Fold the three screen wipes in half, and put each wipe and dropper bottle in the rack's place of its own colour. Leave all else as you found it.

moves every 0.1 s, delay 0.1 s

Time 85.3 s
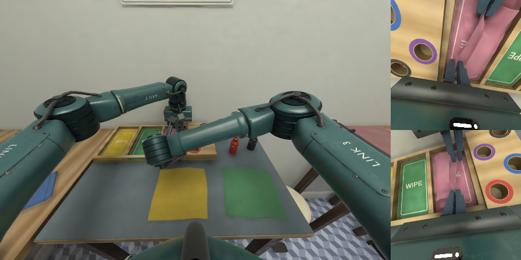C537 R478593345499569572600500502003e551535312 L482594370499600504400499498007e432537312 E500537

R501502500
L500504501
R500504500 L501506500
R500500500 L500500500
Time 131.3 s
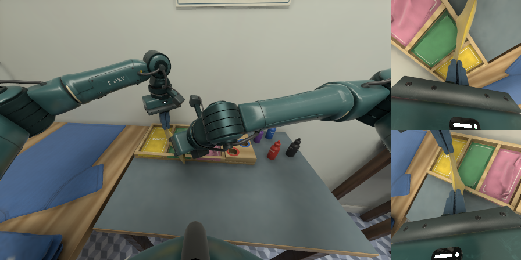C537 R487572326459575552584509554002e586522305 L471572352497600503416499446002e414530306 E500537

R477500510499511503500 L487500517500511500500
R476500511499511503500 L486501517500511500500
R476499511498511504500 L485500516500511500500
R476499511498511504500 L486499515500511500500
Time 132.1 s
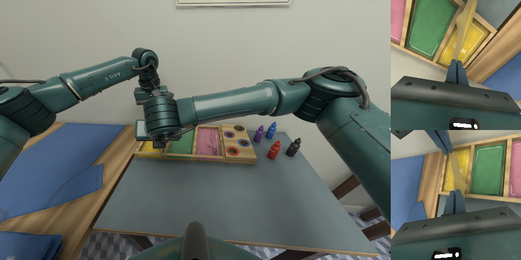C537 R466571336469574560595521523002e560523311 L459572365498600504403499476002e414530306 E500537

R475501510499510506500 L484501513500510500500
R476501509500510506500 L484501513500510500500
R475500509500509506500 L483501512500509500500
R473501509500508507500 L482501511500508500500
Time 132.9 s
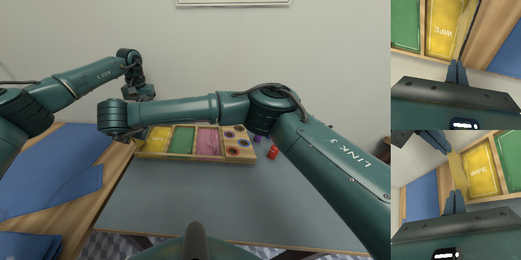C537 R443573344473569567592539497002e535530309 L444573375499600504400499503002e413531306 E500537

R481509507501503506500 L485510507
R487511505500501504500e491506497 L489511505
R493512503500500503500 L494511503
R497512501 L497510502
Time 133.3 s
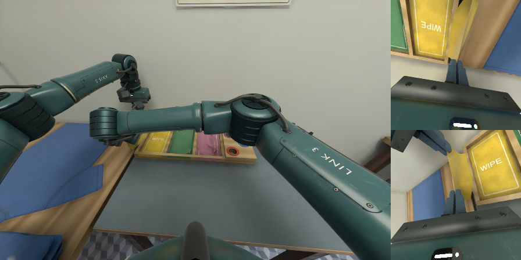C537 R436577347470567569588546493002e528534306 L438578378499600504400498507002e412533305 E500537

R499508500 L499507501
hold
hold
hold
R499498500500500502500 L498500501500501499500
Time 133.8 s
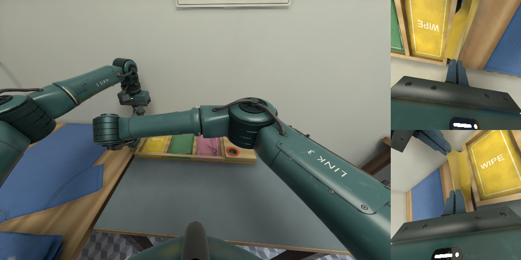C537 R436580347470566569588547493002e527536306 L438580378499600504400498507002e412534305 E500537

R497496500500500504500 L496500501500502498500
R495495500500500504500 L494500500
R494496501500500504500 L493499500500500499500
R493498501500500504500 L493498500
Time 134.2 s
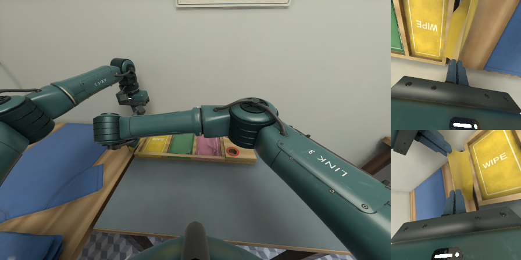C537 R435579347468565569586550493002e528536307 L436580378500600504400500508002e411535305 E500537

R494500501500500504500 L494498500500499500500
R496501500
R499501500 L499501499
R500504500 L500504499
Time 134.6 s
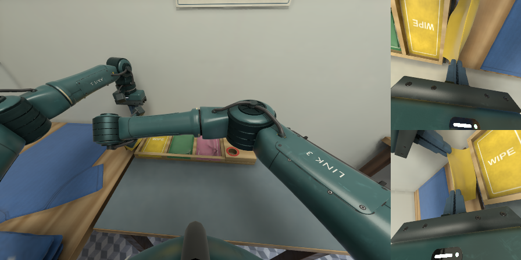C537 R432579348464563569583555493002e527537306 L434579378501600504400501507002e410534304 E500537

R501506500 L500507500
R501507500 L501508501
R502507500500500499500 L501507500
R501507500 L501506500
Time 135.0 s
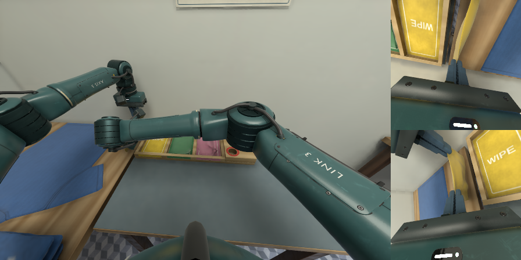C537 R432580348464563569583555493002e527538306 L434581378501600504400500507002e410535304 E500537

R500506500500500499500 L500505500
R500503500
hold
hold
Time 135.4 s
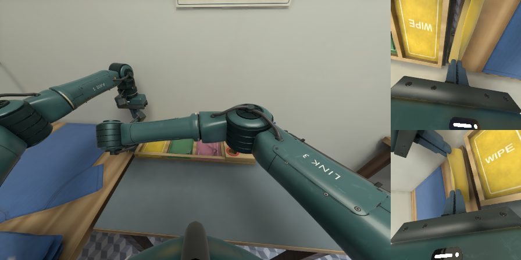C537 R432583348465564569584553494002e527539306 L434584378501600504400500507002e409536304 E500537

hold
R502500500500500498500 L503500500
R505500500501500497500 L505501500499500501500
R507501499500500496500 L508502499
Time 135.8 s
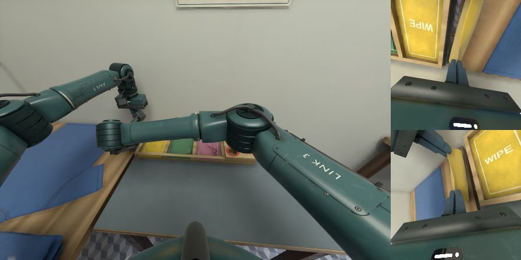C537 R433583348466564569585553494002e527539306 L434584378501600504400500507002e409536304 E500537

R510502499500500495500 L510502499
R512502499499500494500 L512503499
R514502499499500493500 L514503499
R514503499499500493500 L514503499
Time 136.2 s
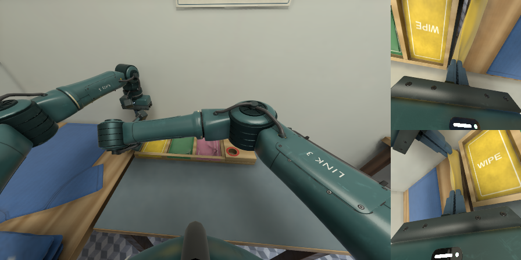C537 R438584347471567569589545494002e528538307 L439585378500600503400500507002e412537305 E500537

R514503499500500494500 L513503499500500501500
R514503500500500494500 L513503499500500502500
R514503500499500494500 L514503499500500503500
R514504499499501494500 L514504499
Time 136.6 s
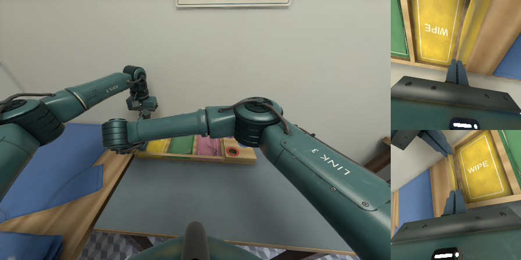C537 R444585347477569568593537494002e531536308 L445586377498600503400498507002e414537307 E500537

R514504499499501494500 L514504499501500502500
R513503499500500494500 L514503499501500502500
R514502500500500494500 L515503498500500502500
R514502499499500494500 L514503498500500502500
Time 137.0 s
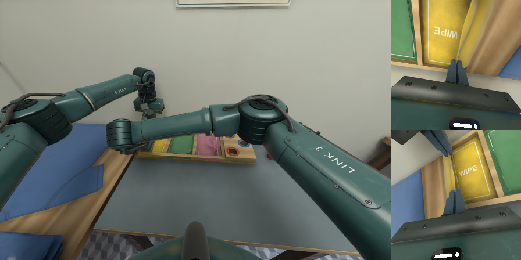C537 R449586347484571568596529493002e533535309 L451587377495600504400494507002e418537308 E500537

R514503498499500494500 L514504499500500502500
R514504499500500495500 L514504499
R514505499500500496500e506495501 L514504499500500502500
R513506499499500496500 L514504499
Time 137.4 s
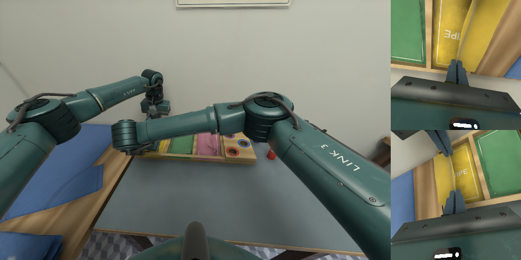C537 R456588346489573568598521493002e535534309 L457589376492600504401492507002e422538309 E500537

R512506499499500496500 L513505499500500502500
R513506500500500496500 L512506499
R512507500500500496500 L512508499500500501500
R511507499 L511507499500501501500
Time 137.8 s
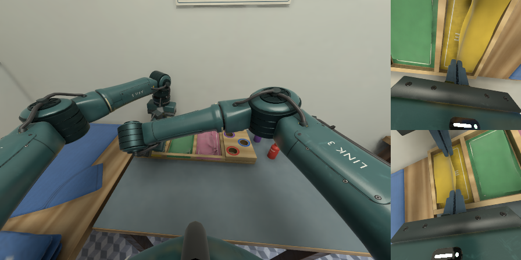C537 R461589346493574567599516493002e538532310 L463591376490599504401489507002e426538310 E500537

R510506499500501498500 L509506499
R508505499500500498500 L507505499501500501500
R504504500 L505504499
R502502500 L503502500
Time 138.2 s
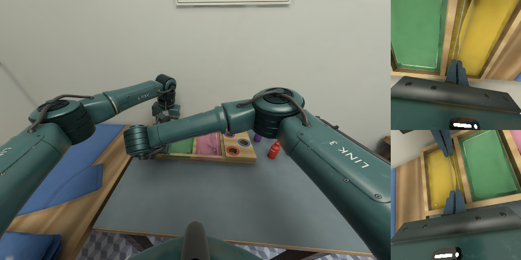C537 R465592346495574567599513493002e540532310 L466593375488599505401488507002e429539311 E500537

hold
hold
hold
R500500500500500500514 L500500500499500500515
R500500500500500500506 L500500500499500500506
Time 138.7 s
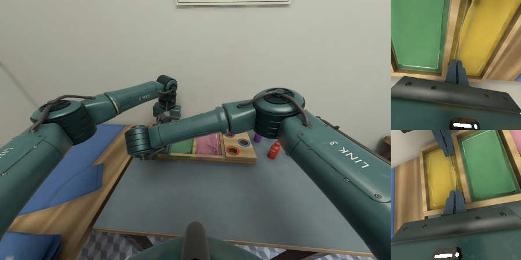C537 R465592346495574567599513493002e541533311 L467593375488599504401488507002e430539311 E500537

L500500500500500500500
hold
hold
hold
R500500500500500500503 L500500500500500500503
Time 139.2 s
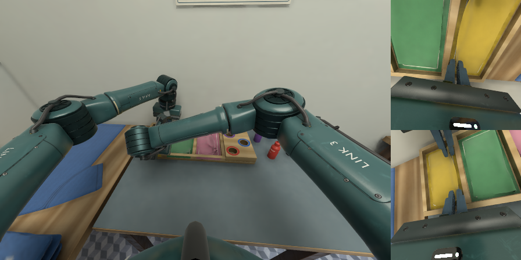C537 R465592346495574567599513493006e541533311 L467593375488599504401488507006e430539311 E500537

hold
R500499500500500500504 L500499500
R500498500 L500498500500499500500
R499496500500499500504 L500496500500499500506
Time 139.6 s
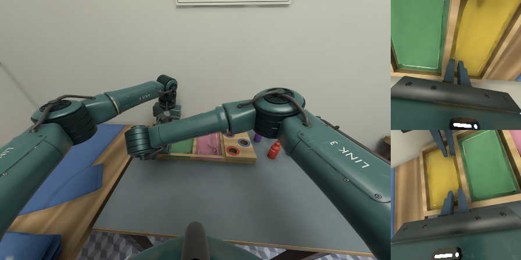C537 R465592346495574567599513493011e541532311 L467593375488599504401488507009e430539311 E500537

R499494500 L500494500
R500492499499500500504 L501492500500500500504
R501491499 L501491500
R501491498500500499504 L502490499500500499505
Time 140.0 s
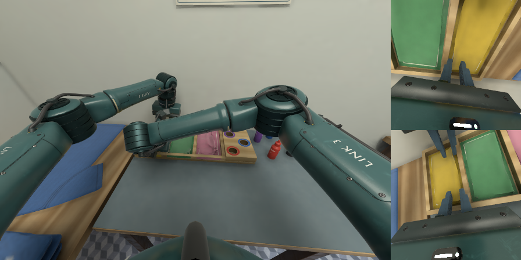C537 R465589345495575566599512494019e541531310 L466591375488599504401488506018e430538311 E500537

R501491497500500498500 L501491499500500498500
R500491496500500498500 L500492499
R500491496500500498500 L501491499500500499500
R501492496500500498504 L501490498500500498503
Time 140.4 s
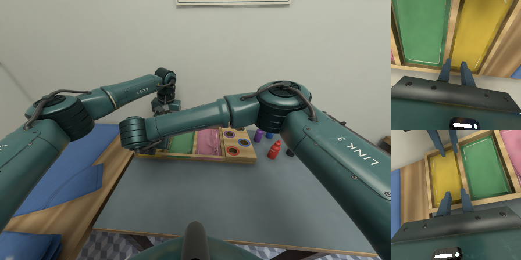C537 R465585344497575567599510494023e541529310 L467587375490599504401489506023e429537311 E500537

R501492497500500498500 L501491498500499498500
R502491497500499498500 L501491499500499498500
R502491497 L502491498500499498500
R503492497500499498500 L501492498
